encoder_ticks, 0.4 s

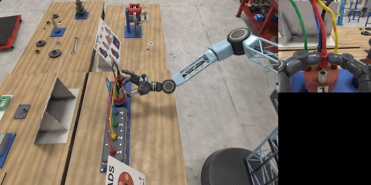R joints 73 101 64 97 -42 -38 35, 899 -301 1014, 100 -7 -7, -7 -100 -2, 8, tips 0 -17 158, 30 94 176, 0 14 160, -30 94 177. Torso joints 705. Camera 721 516 1928, 6 -64 -77, -100 -6 -3
2877,3202,2777,3149,1573,1612,2451,8,0,-17,158,30,94,176,0,14,160,-30,94,177,705

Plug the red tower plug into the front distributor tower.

2876,3205,2776,3148,1569,1610,2451,0,0,-8,152,30,94,176,0,-3,149,-30,94,177,705
